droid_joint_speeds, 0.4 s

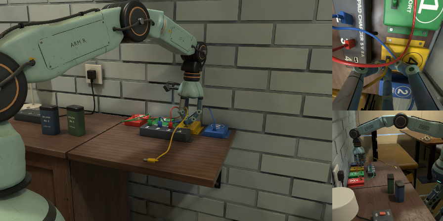R joints 23 58 44 4 74 8, 590 -260 847, -7 4 -100, 85 -53 -8, 0, tips 0 -11 147, 6 6 146, -3 2 145. Torso joints 229. Base. Camera -418 -411 1159, 94 22 -26, 23 -97 1

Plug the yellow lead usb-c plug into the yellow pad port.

[0.00, -0.01, 0.03, 0.00, -0.02, 0.00, 1.00, 0.000, 0.000, 0.000, 0.000, 0.000, 0.000, 0.000, 0.000, 0.000, 0.000, 0.000, 0.000, 0.000]
